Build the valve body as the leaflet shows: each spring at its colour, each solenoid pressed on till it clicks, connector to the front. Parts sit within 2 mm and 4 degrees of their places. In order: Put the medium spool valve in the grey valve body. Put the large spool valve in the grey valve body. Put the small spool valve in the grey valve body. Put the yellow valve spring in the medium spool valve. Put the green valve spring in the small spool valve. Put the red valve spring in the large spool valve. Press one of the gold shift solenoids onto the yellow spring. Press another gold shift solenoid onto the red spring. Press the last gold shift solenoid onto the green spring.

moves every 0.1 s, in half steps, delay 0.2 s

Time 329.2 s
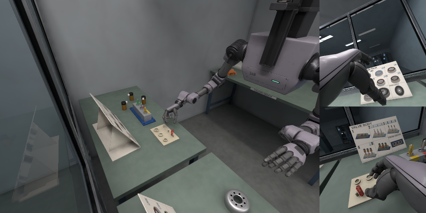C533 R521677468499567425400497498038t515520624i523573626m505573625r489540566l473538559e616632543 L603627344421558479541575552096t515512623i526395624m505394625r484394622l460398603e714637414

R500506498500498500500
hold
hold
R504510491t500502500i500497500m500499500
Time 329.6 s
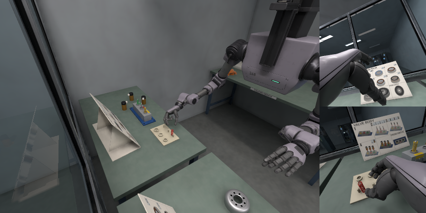C533 R521679467501567425400497497038t515520624i523573626m505573625r489540566l473538559e616633542 L603627344421558479541575552096t515512623i526395624m505394625r484394622l460398603e714637414

R508520478502502500500t500505500i500495500m500496500
R508526470t500505500
R506526468t500501500i500498500m500500501
R502524471t501505499i500496499m500498500r500500499l500500499
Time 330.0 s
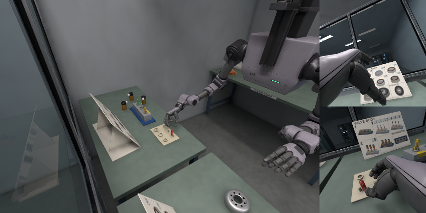C533 R522682463500567426400498497031t515524624i522569626m505570625r489540566l473538559e619636536 L603627344421558479541575551096t515512623i526395624m505394625r484394622l460398603e714637414

R503524473t500501500i500499500m500499500r500500501l500499500
R501518477t500502499i500499499r500501500
R501514484t500499500i500502500m500499500r500500501l500500501
R500506492i500501500
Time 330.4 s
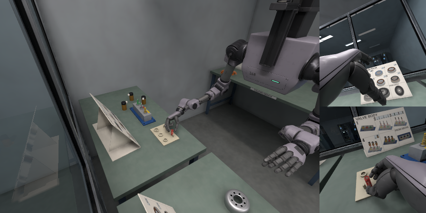C533 R523687458500567426400497497027t515526624i522567625m505569625r489540566l473537559e620640528 L603627344421558479541575552096t515512623i526395624m505394625r484394622l460398603e714637414

hold
hold
hold
hold
R496502499t500502500i500497500m500497500
